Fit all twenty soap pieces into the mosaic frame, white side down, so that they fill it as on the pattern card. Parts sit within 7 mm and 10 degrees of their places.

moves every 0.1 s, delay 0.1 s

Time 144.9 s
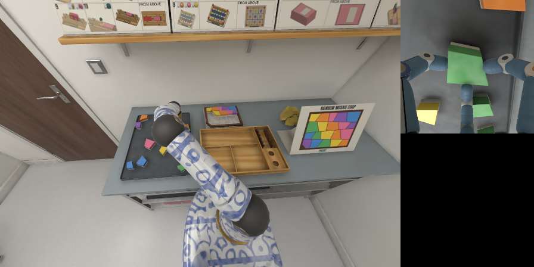C552 R466681380500600500581500441042t500465636i526516633m480511632e478577310

R500492500
R500484500
R500476500
R503473503
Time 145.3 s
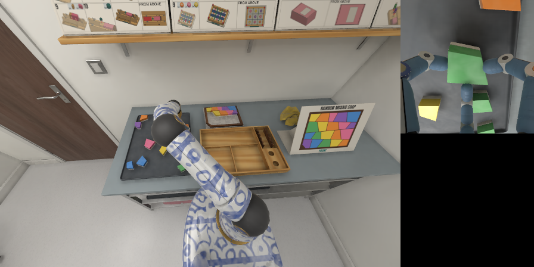C552 R466677380500600500581500441042t500465636i526516633m481511632e478576310

R508476508500499500500
R516483516501497500500
R526490524501496500500
R536494533501494500500
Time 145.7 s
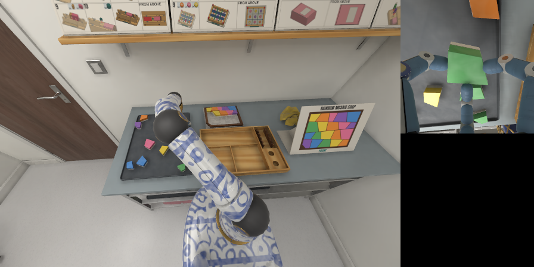C552 R470668383500600501582501442042t500465636i526516633m481511632e481571310

R544497539502493500500
R548499543503492500500
R549500545503492500500
R548502546503492500500t500508497m510495494
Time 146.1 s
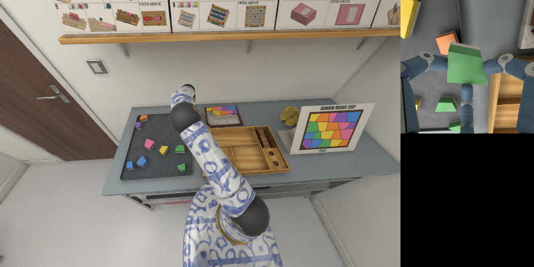C552 R487666400500600503587502451042t500465636i526516633m481511632e491575322

R548502547503492500500
R547502545503492500500
R543503541503493500500
R535503533503495500500
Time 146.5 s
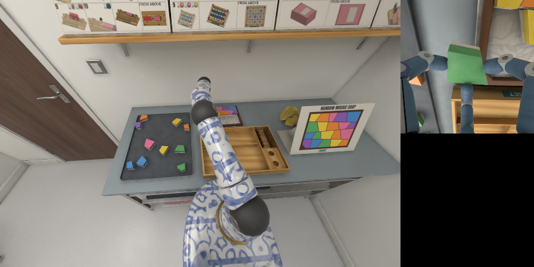C552 R508667419500600506592503462042t500465636i526516633m481511632e507586337

R525502523503496500500
R515501514
R506500506501499501500
hold
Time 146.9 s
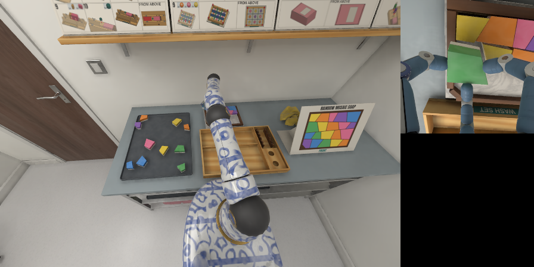C552 R519668430499600509595503468042t500465636i526516633m481511632e519597344

hold
Ri489491494m510494493
R500501499500499499500
R500502497500498498500
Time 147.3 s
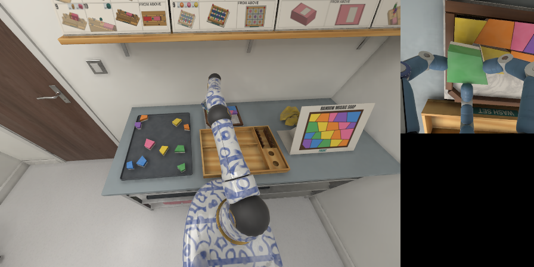C552 R520668431498600509595504468042t500465636i526516633m481510632e520598344

R500503496499498498500
R500503496499498498500
R501504496499498498500
R500504496499498498500
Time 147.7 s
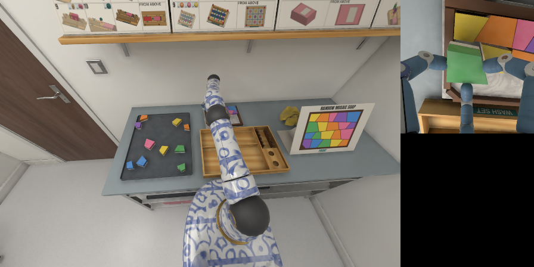C552 R520669429501600508596501471042t500465636i527515633m481510632e518597344

R500504498
R501505500
R501505501
R501504502
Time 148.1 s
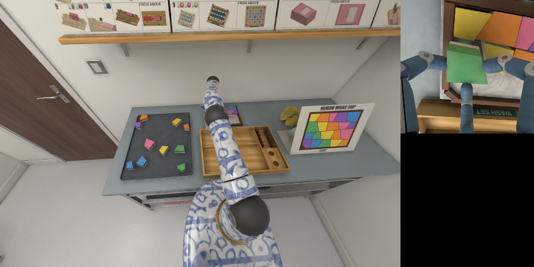C552 R520671428503600507596499473042t500465636i527515633m481510632e517597343

R501504502
R502504502
R501505502
R500505502
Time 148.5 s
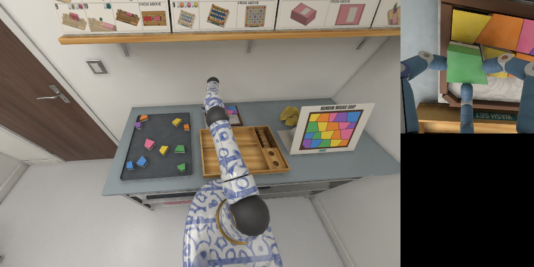C552 R521673429503600507596499473042t500465636i527515633m481510632e518600344

R499505501
R499504501
R499503501
hold
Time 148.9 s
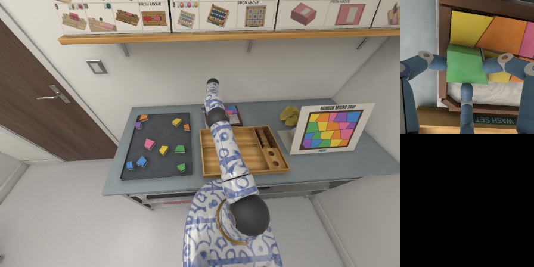C552 R520676430503600507596499472042t500465636i527515633m481510631e519602345

hold
hold
Rt500505499i494495497m506497496
Rt500501500i499499500m501500500
Rt500499501i501500500m499500500
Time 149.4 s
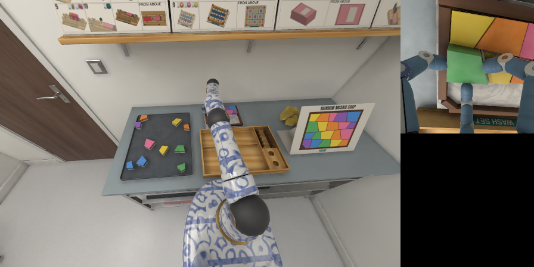C552 R520676430503600507596499472042t500464637i527515633m481510631e519603345

Rt500498502i501501500m498501500
Rt500498502i502501501m498501500
Rt500497503i502501502m497502500
Rt500495505i505503506m490506505
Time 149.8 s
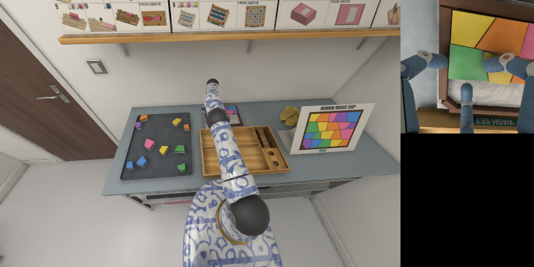C552 R520676430503600507596500473047t500462639i529516634m479511632e519603345

Rt500497503m489507507
Rt500501499i503502504m491506506
Rt500501498i503502503
Rt500503497i503502503
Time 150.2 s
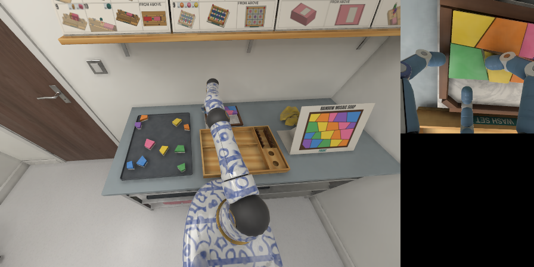C552 R520676430503600508596499473058t500460641i530517638m469518638e519602345

Rt500503498i504502503
Rt500502499i504503503
Ri505503503
hold
R501503500
Ri505503502
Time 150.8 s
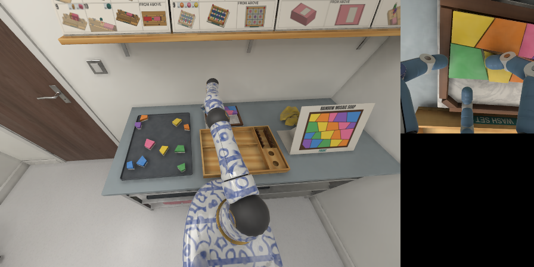C552 R520675430503600508596499473057t500462639i531518639m468518639e519602345

R501502501i506503502
R501498500
R500490498499499501500
R494484493499497500500i502501501
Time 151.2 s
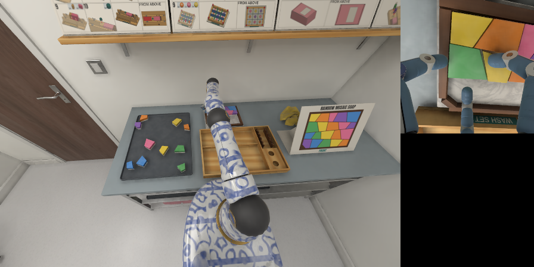C552 R520675430503600508596499473061t500462639i535520640m468518639e519603345

R485485486499495500500i497499499
R473491477499493500500i496498499e467468481
R460495467499489499500e458465475
R452495460499487499500i498499499e458465470
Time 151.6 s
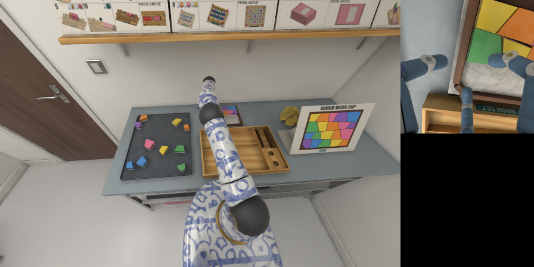C552 R512670423502600507598499481059t500462639i534520640m468518639e511592340

R448496457498486499500
R447497458498485499500
R446498459498484499500
R445499458498484499500
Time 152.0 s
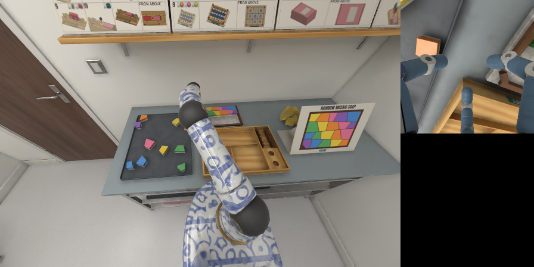C552 R490668405502600506600498503058t500462639i532519639m468518639e495578327

R444500458498485500500
R445500457498485500500
R446500457498485499500
R446499457498485499500
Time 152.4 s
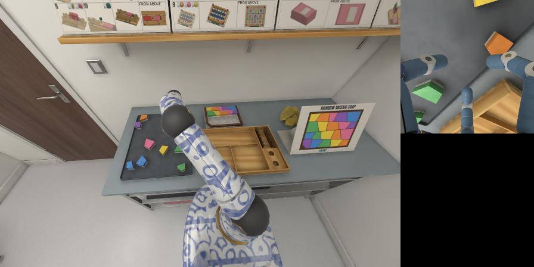C552 R466668386501600505596498526058t500462639i532519639m468518639e485571314

R447499457498485500500
R447499457498485500500
R446500457499485500500e481503475
R445501457499485500500e481506477
